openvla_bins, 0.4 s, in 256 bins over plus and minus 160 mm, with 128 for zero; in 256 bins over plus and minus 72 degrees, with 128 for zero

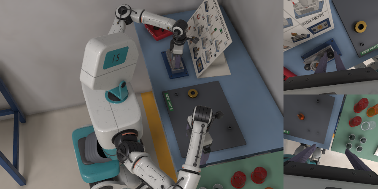R 228 224 1376, 4 59 81, 32 76 -57, 128. L 199 -173 1800, 5 59 81, -17 80 -58, 28. Base. Camera 1425, -4 -59 -81

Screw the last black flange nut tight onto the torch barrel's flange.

128 128 128 128 128 128 255 128 128 128 132 178 197 0 128 128 128
